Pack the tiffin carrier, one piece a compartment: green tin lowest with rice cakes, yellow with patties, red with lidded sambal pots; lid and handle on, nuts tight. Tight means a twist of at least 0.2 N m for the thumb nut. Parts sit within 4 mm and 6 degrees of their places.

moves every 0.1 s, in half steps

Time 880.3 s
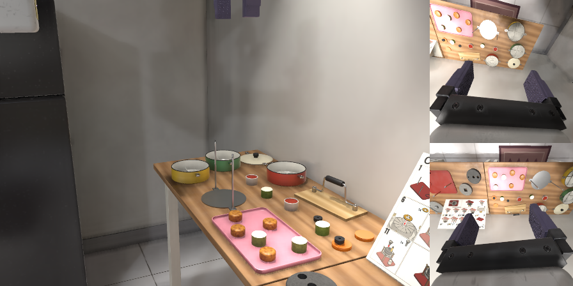C516 R511495477503600501443500582094e478472405 L474477582499600500462500593094e414451633

R448548500502460498500e481498470 L434594460e473520523
R449546502502460500500 L436594460
R449548502502460500500 L436594460
R447546502502460498500 L436592460
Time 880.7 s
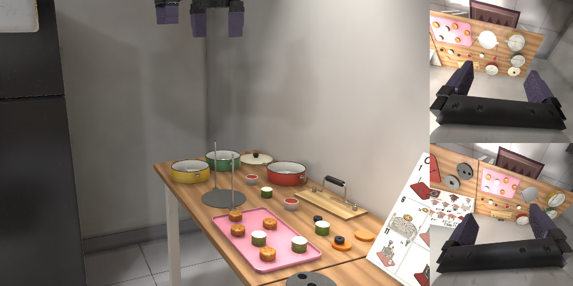C516 R500505478503600504422500563094e474473400 L461496574499600499462500593094e410457636

R448546500502460498500 L436590462
R445546502502460500500 L436588462
R445548502502462500500 L438588463
R445546502502462500500 L438590465
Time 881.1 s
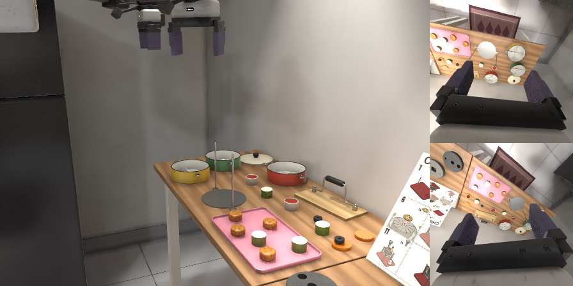C516 R489515479503600506408500538094e471476396 L447515566499600499462500593094e409468637

R447546502502460500500 L438592465
R445546504504460500500 L439592471
R445546504504460500500 L442594475
R445546502502462500500 L444598480
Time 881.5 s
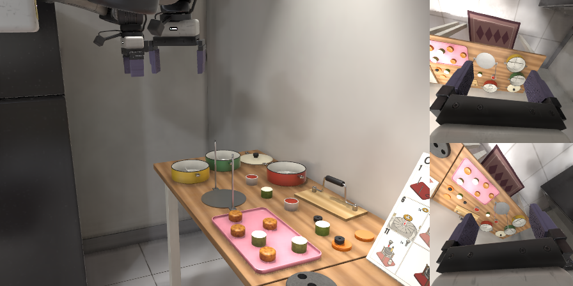C516 R477524480501600508401500511094e469480394 L435534560499600499462500593094e407481636

R448546500502462500500 L444602481
R448546500504460500500 L445602484
R448546500504460500500 L449600486
R447546502502460500500 L453598491
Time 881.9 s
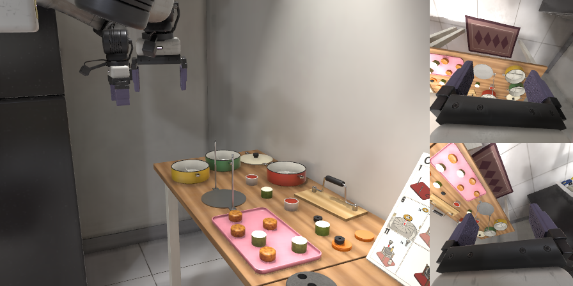C516 R466534480498599510402500482094e466485393 L424555557499600499462500593094e402496633

R447546502502460500500 L458596495
R447546502502462500500 L466576500e475538493
R448548500502462502500 L476554501e484522496
R451548503502460502500 L490526503
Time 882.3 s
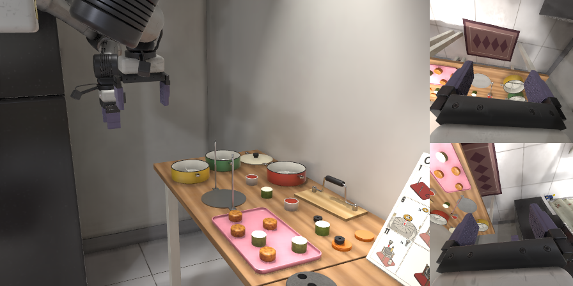C516 R455544481495599511410500456094e465490394 L417571556499600499462500593094e396505632

R454550501502460502500
R460552499502460500500 L500500500
R466556500504462502500
R474558499502462502500
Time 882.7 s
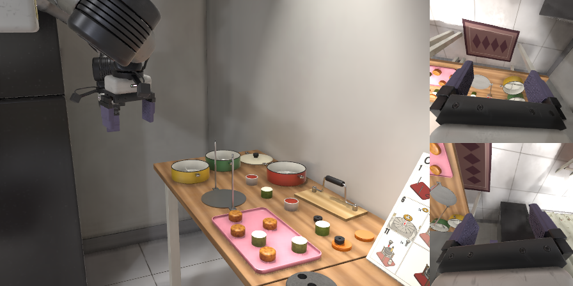C516 R446554481491599510427500432094e464496396 L416573557499600499462500593094e396505632

R482560500502462502500
R488556501502466500500
R492548499502472502500
R496526498500482502500
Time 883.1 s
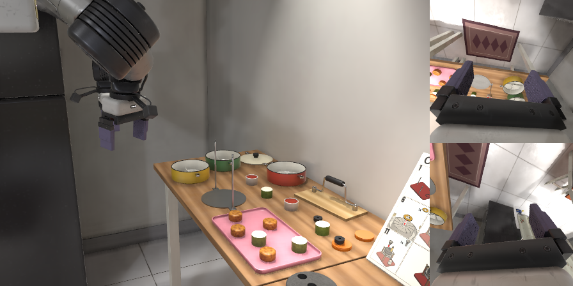C516 R443566481487599509445500416094e463500398 L416573557499600499462500593094e396505632

R502508500
hold
R500500500
hold
B504500500
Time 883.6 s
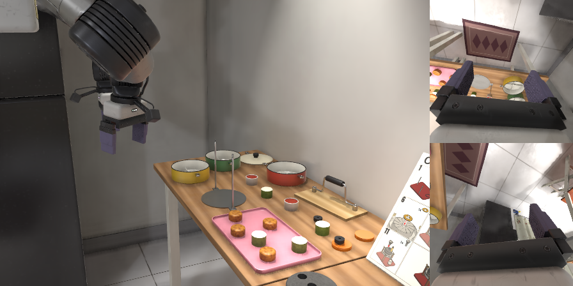C516 R443567481487599508448500415094e463501399 L416573557499600499462500593094e396505632

B511500500
B521500500
B530500500
L504498500 B538500500
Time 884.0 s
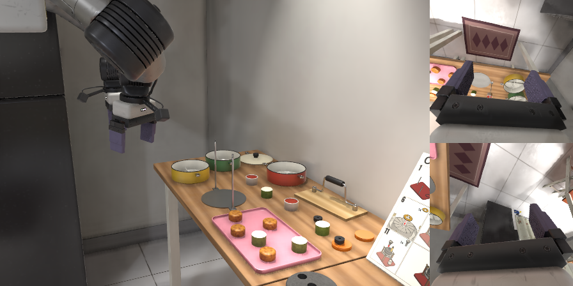C516 R450567483486599508448500415094e470501401 L423573559499600499462500593094e403505635

B544500500
B551500500
B558500500
B563500500
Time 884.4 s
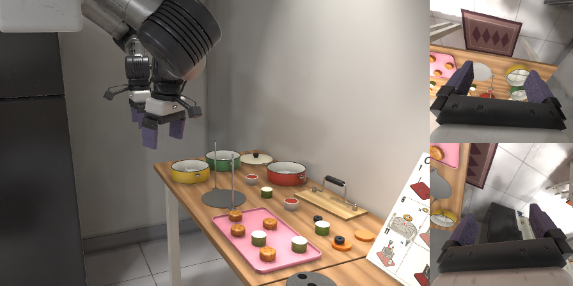C516 R468567491487599508448500415094e489501409 L442572567499600499462500593094e422505642

B567500500
B570500500
B573500500
B574499500
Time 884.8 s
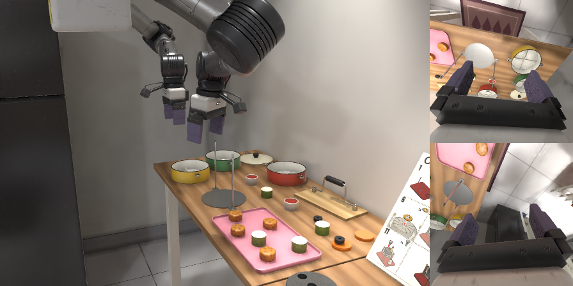C516 R495567502487599508448500415094e515501420 L468572578499600499462500593094e448505653

B575499500
B574500500
B572501500
B570500500
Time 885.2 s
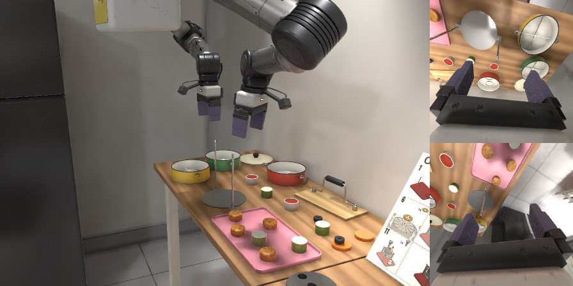C516 R524567514487599508448500415094e543501431 L497572589499600499462500593094e477505665

B566499500
B562500500
B555500500
B549500500
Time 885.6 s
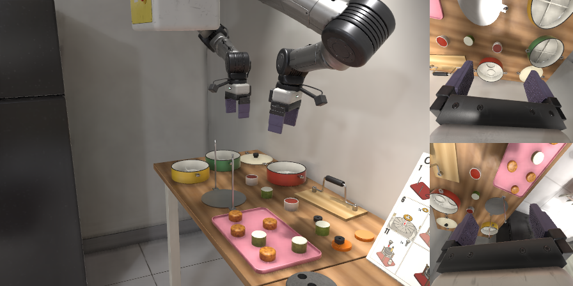C516 R548567523487599508448500415094e567501441 L521572599499600499462500593094e501505674

B542500500
B535500500
B527500500
B518500500
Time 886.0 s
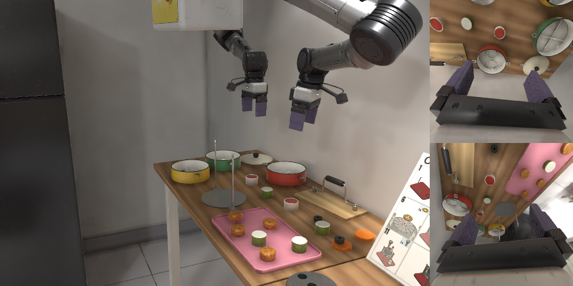C516 R562567529487599508448500415094e581501447 L535572605499600499462500593094e515505680

B509500500
hold
hold
hold
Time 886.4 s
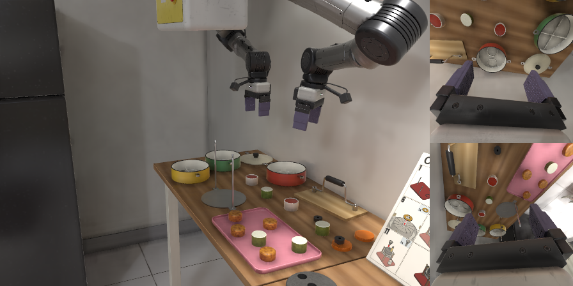C516 R564567530486599508448500415094e583501447 L537572605499600499462500593094e517505681

hold
R500500500 L498502502500502500460
R490500497 L487514511500512500460
R485500494 L475526521500524500460
